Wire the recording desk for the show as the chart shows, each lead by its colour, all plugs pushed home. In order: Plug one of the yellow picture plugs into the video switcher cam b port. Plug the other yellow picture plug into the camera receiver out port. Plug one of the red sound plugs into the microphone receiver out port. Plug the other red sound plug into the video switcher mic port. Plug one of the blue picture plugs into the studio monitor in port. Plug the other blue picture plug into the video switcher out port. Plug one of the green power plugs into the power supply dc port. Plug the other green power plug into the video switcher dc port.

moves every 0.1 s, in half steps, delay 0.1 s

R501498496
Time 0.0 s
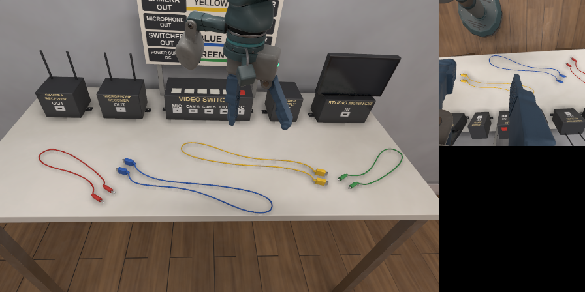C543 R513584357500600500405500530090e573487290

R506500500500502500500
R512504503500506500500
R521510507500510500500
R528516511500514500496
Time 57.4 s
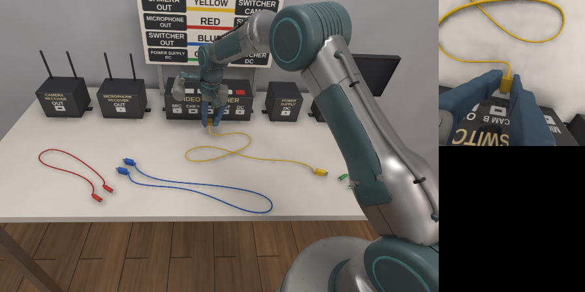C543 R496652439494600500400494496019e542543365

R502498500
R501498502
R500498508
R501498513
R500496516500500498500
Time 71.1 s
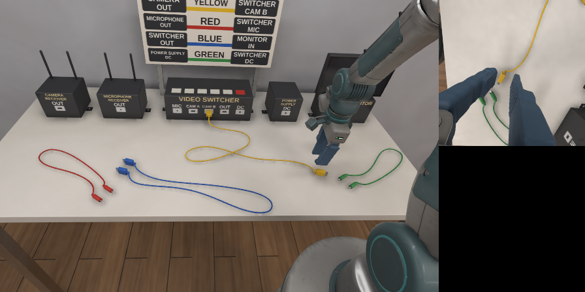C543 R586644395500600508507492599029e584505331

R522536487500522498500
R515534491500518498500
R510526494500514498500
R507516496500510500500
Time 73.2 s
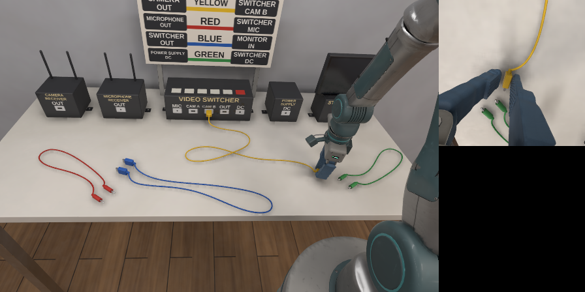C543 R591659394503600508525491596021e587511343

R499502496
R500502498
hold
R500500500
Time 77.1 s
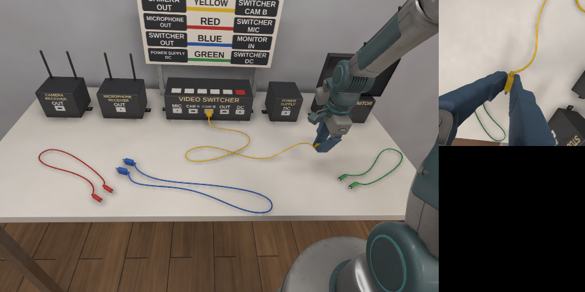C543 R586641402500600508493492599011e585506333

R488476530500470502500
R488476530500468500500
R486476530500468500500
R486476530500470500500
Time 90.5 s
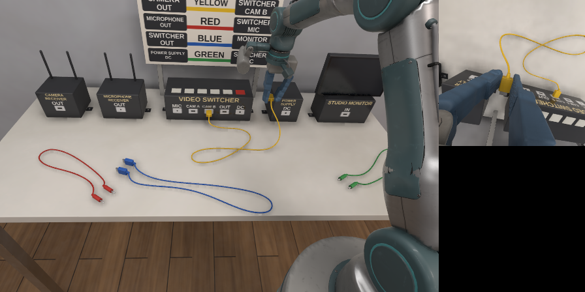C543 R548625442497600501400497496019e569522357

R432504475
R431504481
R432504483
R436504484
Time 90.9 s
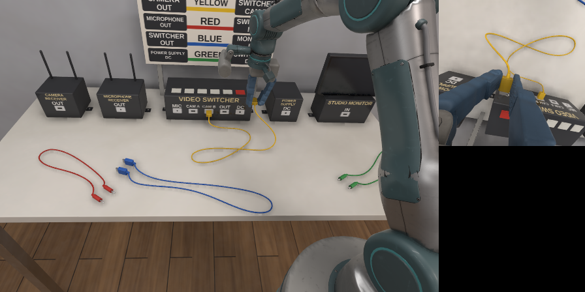C543 R532627437497600500400497496019e563522355

R446504486
R457502489
R469500490
R477498492
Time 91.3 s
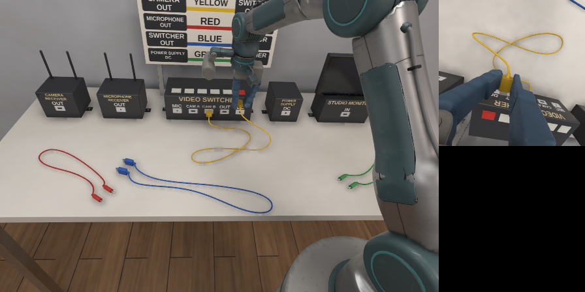C543 R521628434497600500400497496019e557523355

R487498495
hold
hold
hold
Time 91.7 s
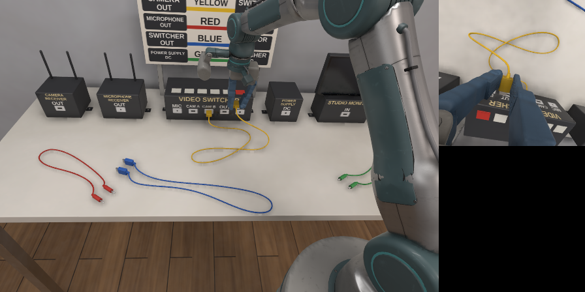C543 R518628434496600500400496496019e556524354

hold
hold
B498504500
B496511500
B493520500
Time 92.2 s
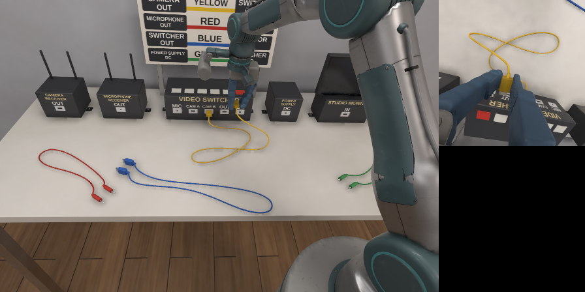C543 R518628434496600500400496496019e555524354

B490528499
B487535499
B484542499
B482549500
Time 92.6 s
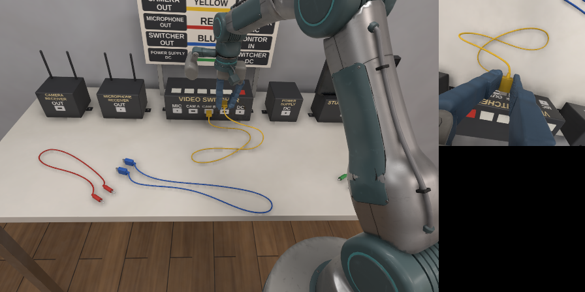C543 R506628433496600500400496496019e544524354

B480555499
B478559499
B476562499
B475565499
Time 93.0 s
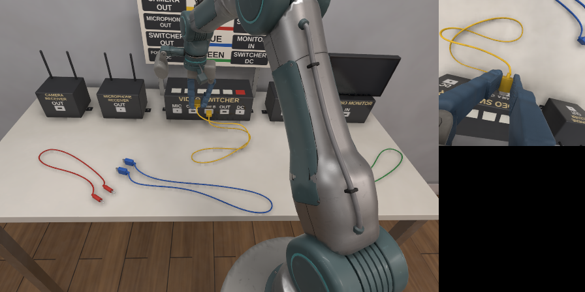C543 R483628433496600500400496497019e520524353

B475568499
B475568499
B475568499
B475566499
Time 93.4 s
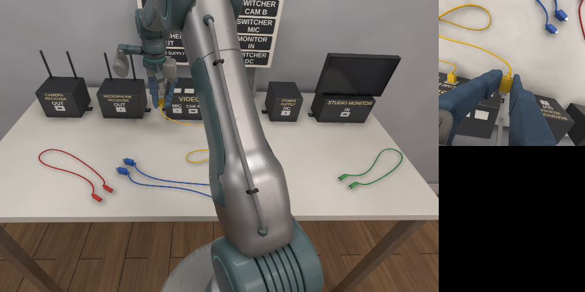C543 R457628431496600500400496497019e490524352

B476564500
B477560500
B479556499
B481550499
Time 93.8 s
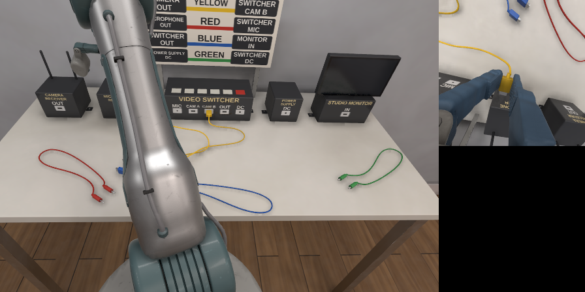C543 R428628430496600500400496497019e461524350

B484544499
B486537500
B489530500
B492522500
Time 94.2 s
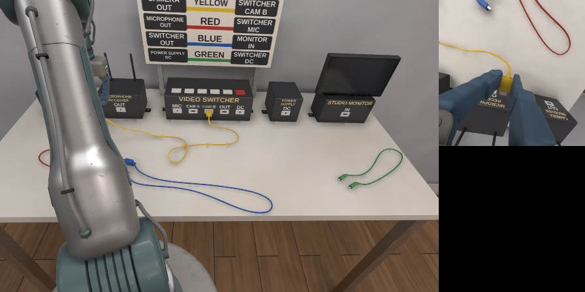C543 R404628430496600500400497497019e441524350

B495514499
hold
hold
hold
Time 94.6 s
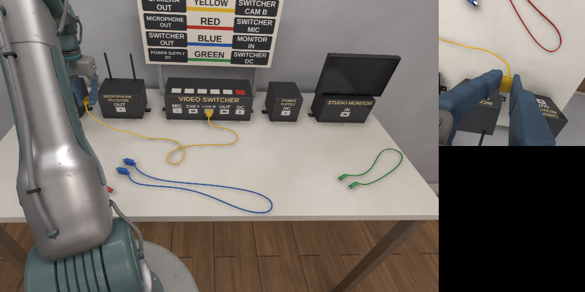C543 R397628429497600500400497497019e434524349

B500500500
hold
B499504500
B496515500
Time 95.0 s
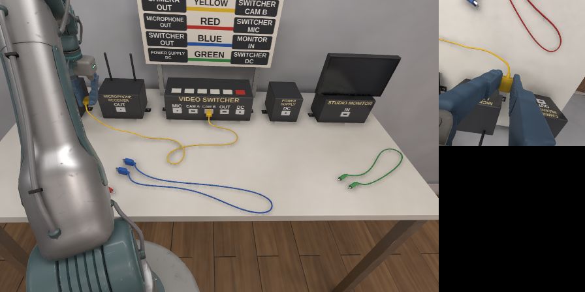C543 R397628429496600500400496497019e434524349

B492529500
B489539500
B490538500
B493527500
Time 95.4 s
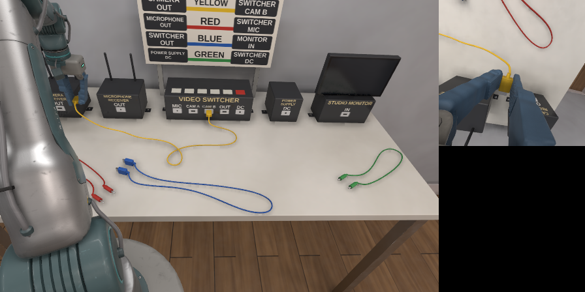C543 R387628430496600500400496497019e423524350

B497512500
hold
hold
hold
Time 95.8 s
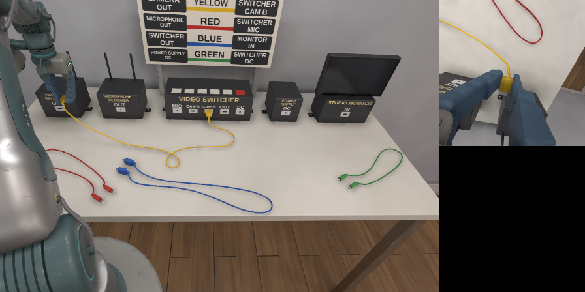C543 R379628430497600500400497497019e416523350

hold
hold
hold
hold
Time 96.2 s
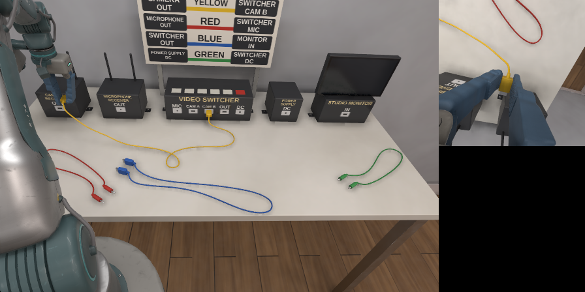C543 R379628430496600500400496497019e416524350

R494498499
R487500501
R479500501498500500500
R472500503
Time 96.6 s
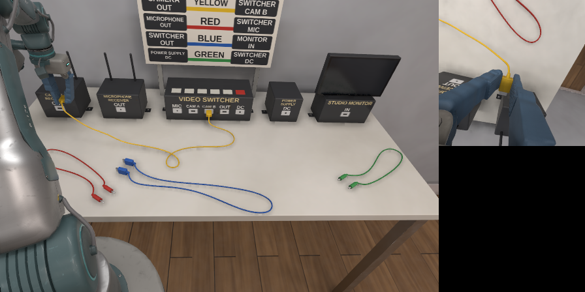C543 R378629431497600500400497497019e415524351

R462500505496498501500
R453502505496498501500
R451502504496498501500
R453500505496500501500
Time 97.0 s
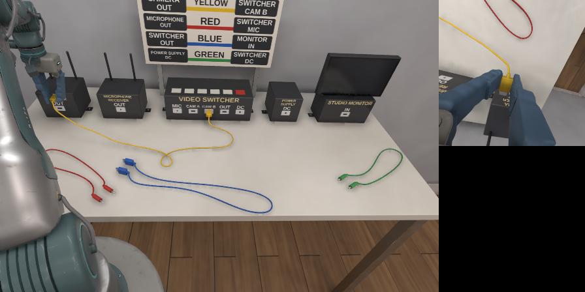C543 R369629432497600497400497497019e411529354

R458500504
R464500503498498500500
R475500502498498500500
R484498500
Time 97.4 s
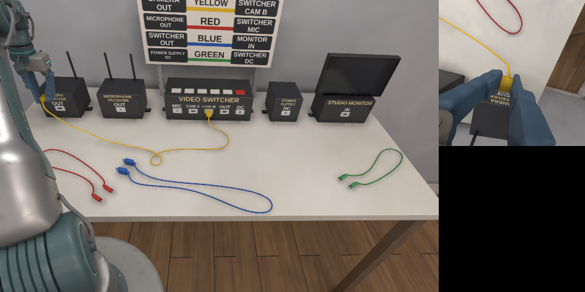C543 R360630434497600494400497496019e406535357

R492498498500500502500
hold
hold
hold
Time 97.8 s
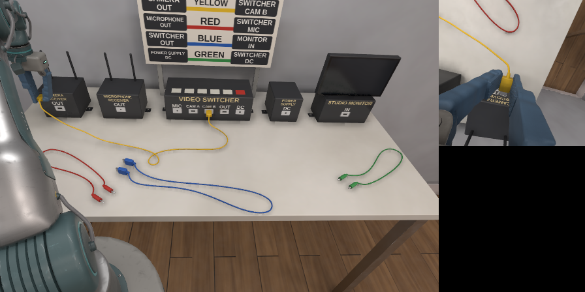C543 R359630434497600494400496496019e405537358

R500500498
R500512498e497524505
R500530498e497542503
R503546497e497554505
R503550497e497554505
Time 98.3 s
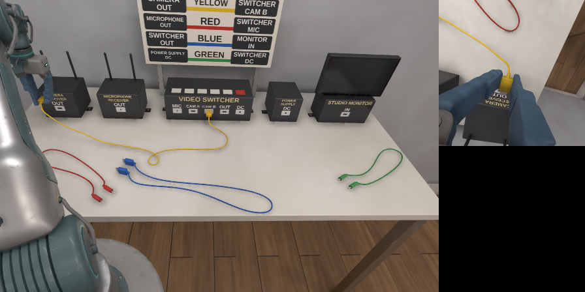C543 R358633434497600494400496496019e404541358

R501550496e497554505
R500546498e497554505
R500544498e497552505
R503540497e499550504
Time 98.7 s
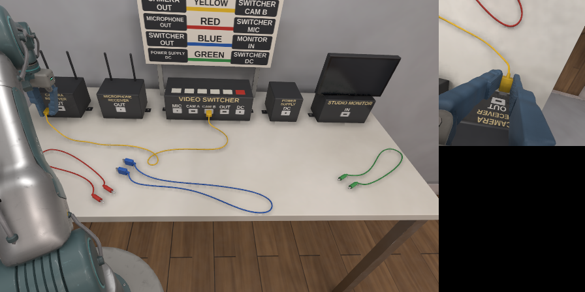C543 R358645434497600494400496496019e404551358

R503530497e500546502
R500514498e500534502
hold
R500496498
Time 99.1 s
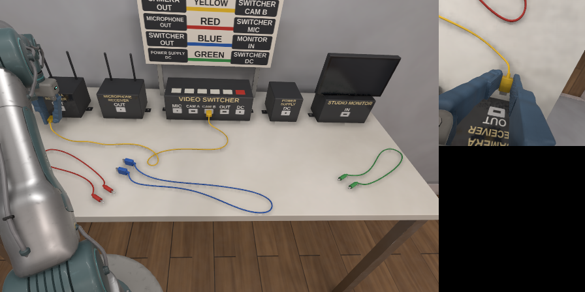C543 R359652434497600493400496496019e405559358

hold
hold
R502498500
R501498502
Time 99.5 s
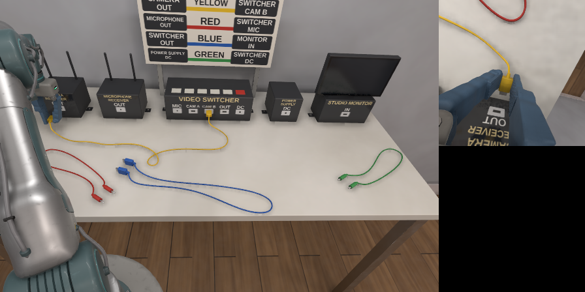C543 R358652434497600494400496496019e405559358

R502498507
R501498511
R502498515
R501498519
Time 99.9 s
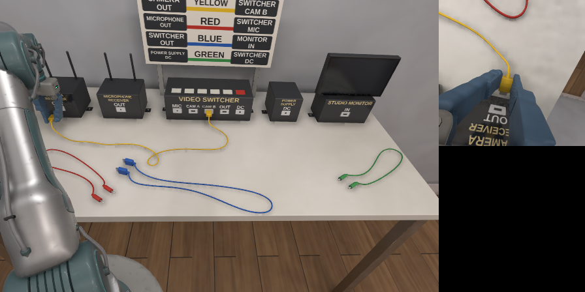C543 R359652435497600494400496496019e404561359

R501498521500502500500
R501498519
R502496517
R501496513
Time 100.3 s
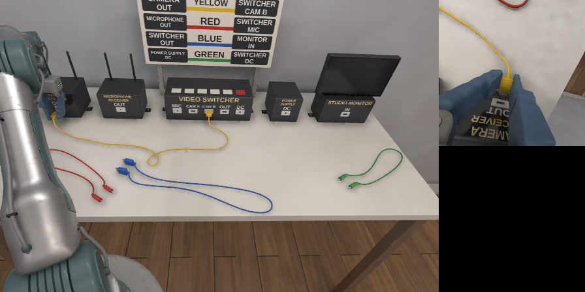C543 R359653440497600493400496497019e404565363

R502496509
R500496506
hold
hold
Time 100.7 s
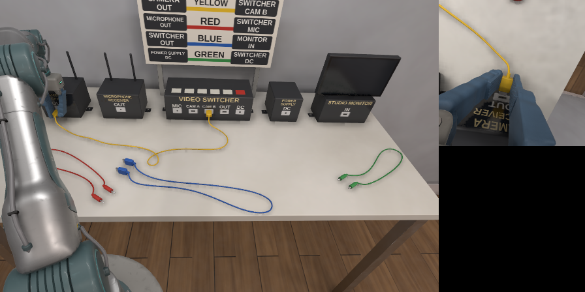C543 R359652443497600493400496497019e404568364

R503498497
hold
hold
R500496498
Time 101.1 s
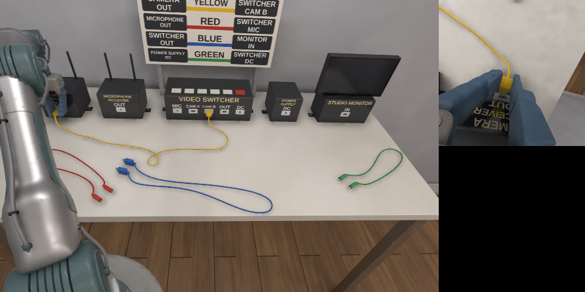C543 R359652443497600493400496497019e404568364

R500496500
R500498500500498502500
R502498500
R502496500500500500500
R500496500
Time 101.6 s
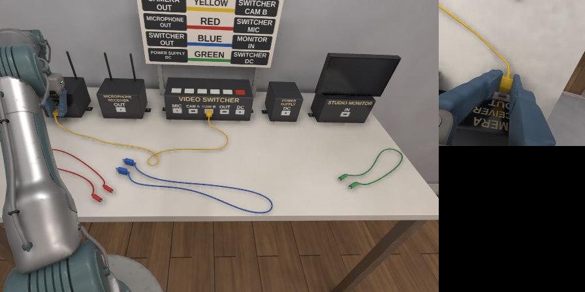C543 R359653444496600493400496496019e404569365

R500496500
hold
R502496500
hold
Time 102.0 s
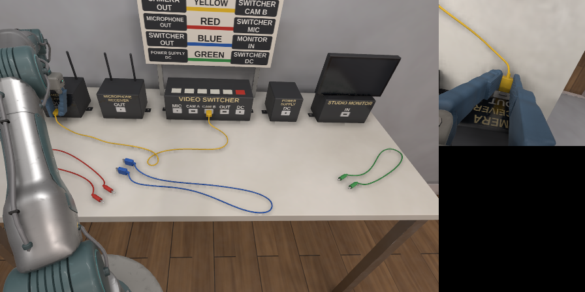C543 R359652444496600493400496496019e404569365

R502496500
R501496502
R501498502
R501498502
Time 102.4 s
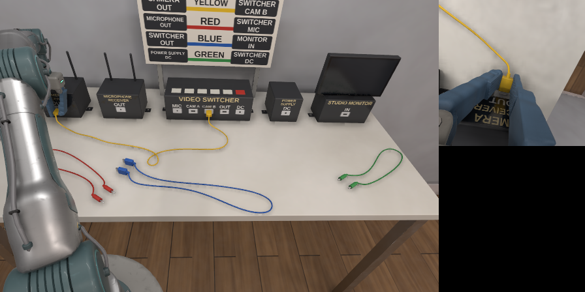C543 R359652445496600493400496496019e403570366

R501498502
hold
R501498502
R501498504
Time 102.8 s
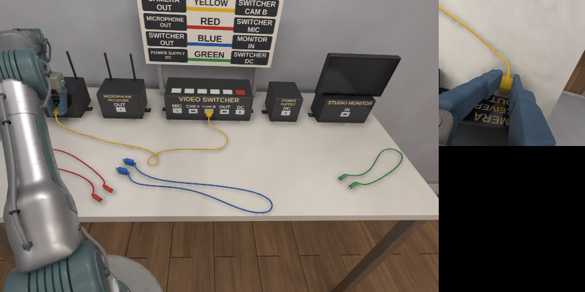C543 R358652445496600493400496496019e403571366

R503498505
R503498505
R502498507
hold
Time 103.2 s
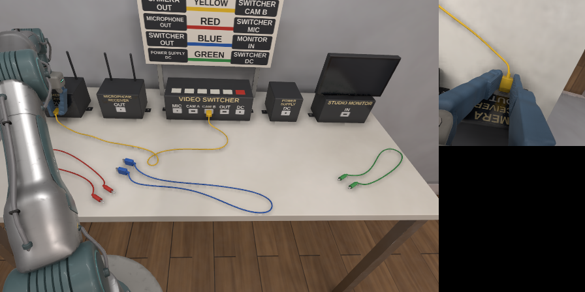C543 R358652445496600493400496496019e403572367

R502498507
R502498499
hold
hold
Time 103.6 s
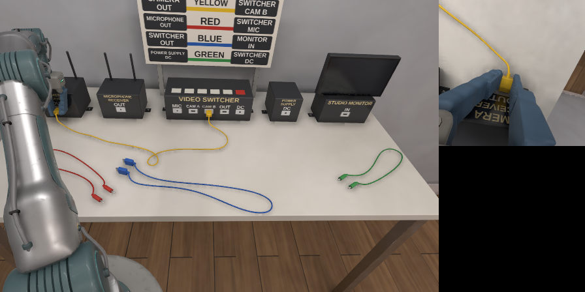C543 R358652446496600493400496496019e403571367

hold
hold
hold
R501496496
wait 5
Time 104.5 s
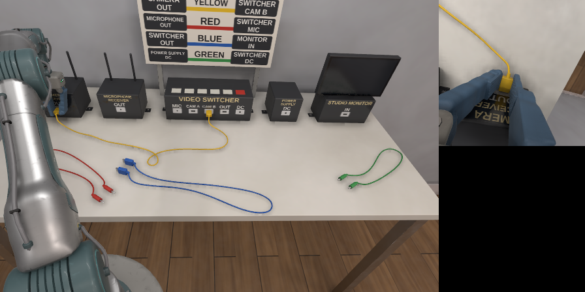C543 R358652446496600493400496496019e403571366

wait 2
R501496496500500500514
R501498496502500500505
R501498496504500501500
R501498496504500499500
R500496498506500500500
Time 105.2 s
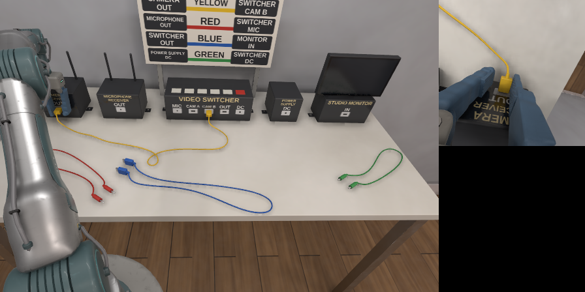C543 R358652446496600494400496496034e403570366

R500498498506500500500
R502496499506500500500
R503498497
hold
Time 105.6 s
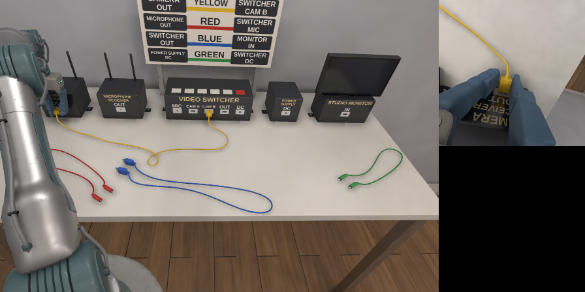C543 R358653446497600498400497496025e403567364

hold
R502496499502502500497
hold
hold
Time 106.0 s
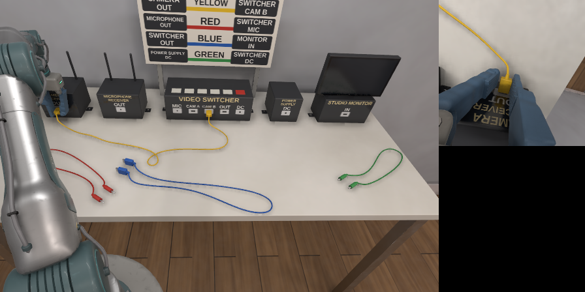C543 R358653446497600499400497496024e404567364

hold
R500496498500500500490
R500496498500500500490
R500496498500500500490
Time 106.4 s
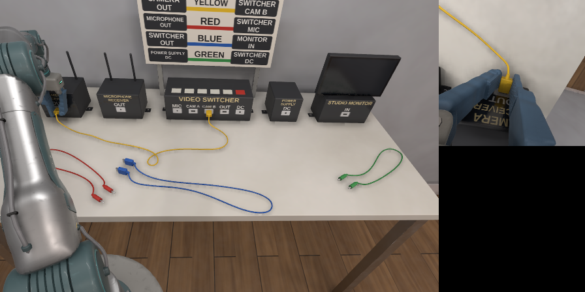C543 R358653446497600500400497496020e404566363

R500496498500500500490
R500496498500500500490
hold
hold
hold
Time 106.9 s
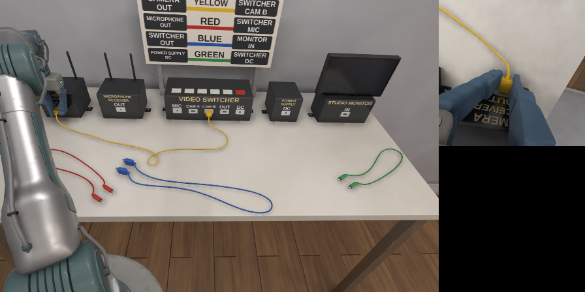C543 R358653446497600499400497497020e404567364

R502496499
R502496500
hold
R501496502
hold
R501496504
hold
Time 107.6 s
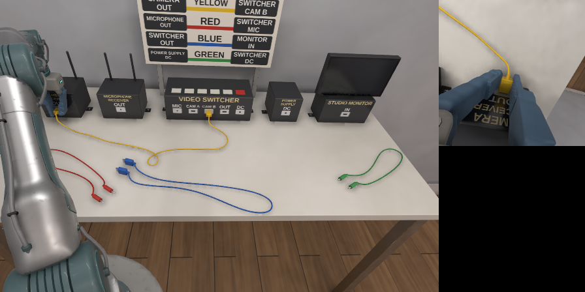C543 R358653446497600499400497497020e403567364

hold
R501496504
hold
R503496505
R503498505
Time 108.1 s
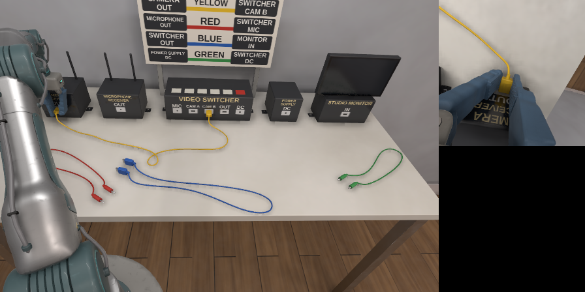C543 R358653446497600499400497497019e403568364

R502498507
hold
hold
hold
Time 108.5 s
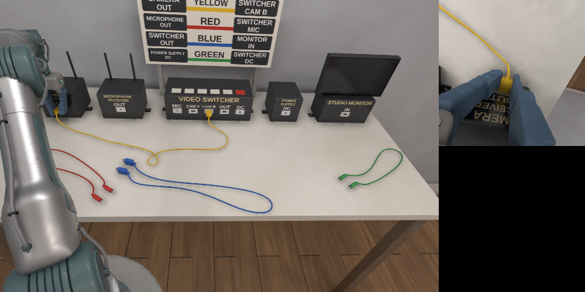C543 R358653446497600499400497497019e403569365

R502496507
hold
R502496509
hold
hold
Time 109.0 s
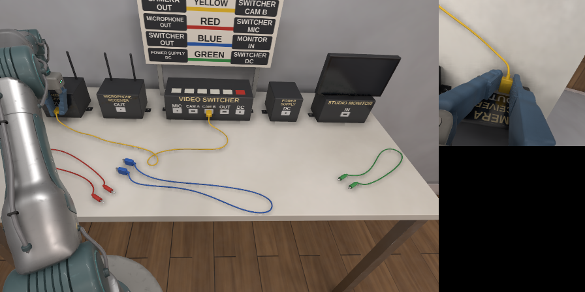C543 R358653446497600498400497497019e403569365

R502496507
R501498502
R502498500
R503498497
hold
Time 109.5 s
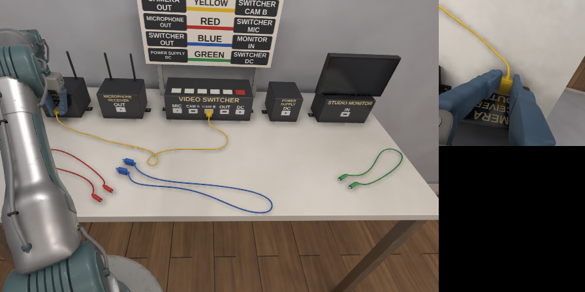C543 R358653446497600499400497497019e403568365

R503496495
hold
hold
R503496495500500500500
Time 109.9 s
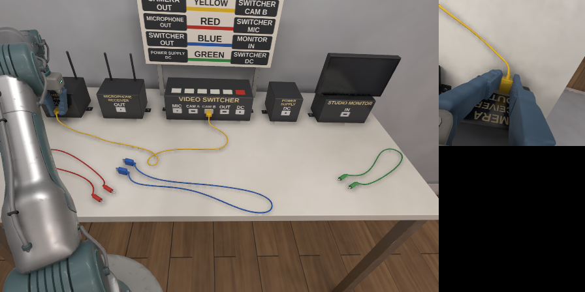C543 R358653446497600499400497496019e404567364

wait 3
R503496497500500500514
R503496497500500500510
hold
hold
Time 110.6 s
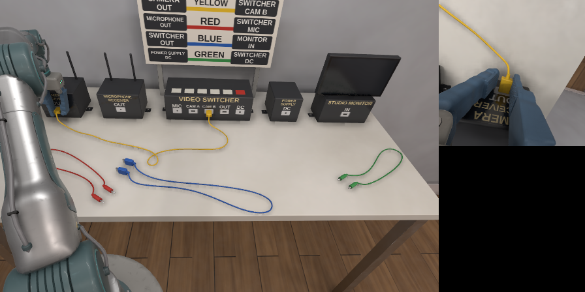C543 R358653446497600499400496496026e404567364

hold
R501498496
hold
R499496496
R499492496
R500484494
R500476490
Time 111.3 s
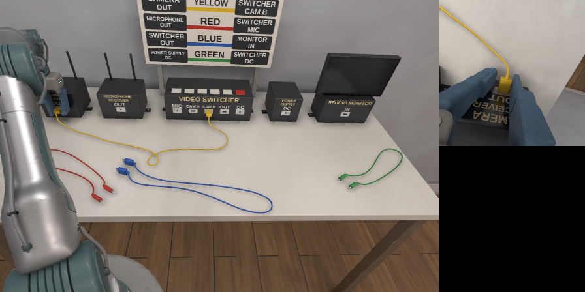C543 R358652446497600499400497496030e403567364

R501470486
R503464480
R505450464
R505440454
